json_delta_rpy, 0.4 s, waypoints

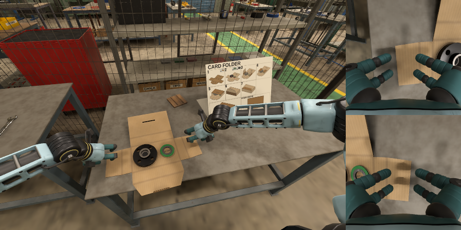R 512 -194 35, 33 23 -92, 13 -97 -20, 41, tips 19 -29 113, 19 28 113, -19 28 113, -19 -29 113. L 483 208 36, 34 -19 -92, -1 -98 20, 41, tips 19 29 113, 19 -29 113, -19 -28 113, -19 28 113. Base. Camera 134 -15 585, 70 -13 -70, -18 -98 0

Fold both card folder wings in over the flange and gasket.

{"right": {"position": {"x": 0.9, "y": 0.2, "z": -7.1}, "rotation": {"roll": 0.0, "pitch": 0.1, "yaw": 0.5}, "thumb": {"thumb_x": 0.1, "thumb_y": -0.3, "thumb_z": -0.2}, "index": {"index_x": 0.0, "index_y": 0.6, "index_z": 0.7}, "middle": {"middle_x": 0.0, "middle_y": -0.4, "middle_z": -0.4}, "ring": {"ring_x": 0.0, "ring_y": -0.6, "ring_z": 0.1}}, "left": {"position": {"x": 0.0, "y": 0.2, "z": -8.6}, "thumb": {"thumb_x": 0.0, "thumb_y": 0.1, "thumb_z": -0.5}, "index": {"index_x": 0.0, "index_y": -0.1, "index_z": 0.0}, "middle": {"middle_x": 0.0, "middle_y": 0.2, "middle_z": 0.0}, "ring": {"ring_x": 0.0, "ring_y": 0.1, "ring_z": -0.1}}, "base": {"forward": 0.0, "left": 0.1, "turn_left": 0.0}}
